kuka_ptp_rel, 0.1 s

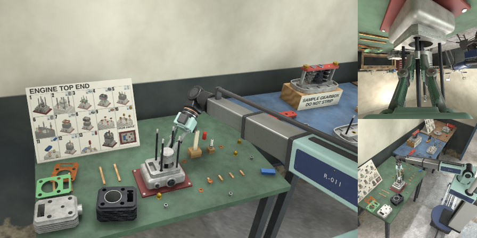R joints -6 79 171 193 44 -104 62, 752 234 124, -44 63 -64, -82 -58 0, 11. Torso joints 698. Base. Camera -109 606 850, 77 -35 -54, -36 -93 8

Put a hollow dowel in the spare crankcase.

PTP_REL {A1 -0.02, A2 -0.41, A3 0.4, A4 0.4, A5 -0.06, A6 0.32, A7 -0.28}
GRIP(6.0)
